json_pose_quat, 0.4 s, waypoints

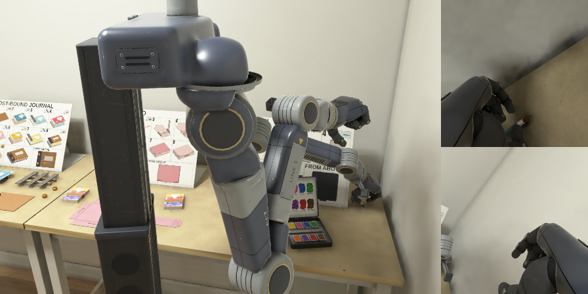R 406 30 397, 51 34 -79, 66 45 61, 25, tips 15 19 125, 15 75 125, 6 43 74, -10 40 66, -22 39 59. L 635 345 12, -2 39 -92, -100 -6 0, 9, tips 18 -30 107, 18 -64 108, 6 -43 74, -10 -40 66, -22 -39 60. Base. Camera 35 -759 695, 8 92 -37, 100 -9 -2
{"right": {"position": [0.406, 0.030, 0.397], "rotation": [0.153, 0.444, 0.836, 0.283], "gripper": 0.025, "thumb": [0.015, 0.019, 0.125], "index": [0.015, 0.075, 0.125], "middle": [0.006, 0.043, 0.074], "ring": [-0.010, 0.040, 0.066], "little": [-0.022, 0.039, 0.059]}, "left": {"position": [0.635, 0.345, 0.012], "rotation": [0.138, -0.713, 0.672, 0.146], "gripper": 0.009, "thumb": [0.018, -0.030, 0.107], "index": [0.018, -0.064, 0.108], "middle": [0.006, -0.043, 0.074], "ring": [-0.010, -0.040, 0.066], "little": [-0.022, -0.039, 0.060]}, "base": [0.000, 0.000, 0.000]}

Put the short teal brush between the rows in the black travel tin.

{"right": {"thumb": [0.015, 0.018, 0.125], "index": [0.015, 0.074, 0.125], "middle": [0.006, 0.044, 0.074], "ring": [-0.010, 0.041, 0.066], "little": [-0.021, 0.038, 0.059]}, "left": {"position": [0.634, 0.348, -0.004], "rotation": [0.138, -0.714, 0.671, 0.145], "ring": [-0.010, -0.040, 0.067], "little": [-0.021, -0.039, 0.060]}}
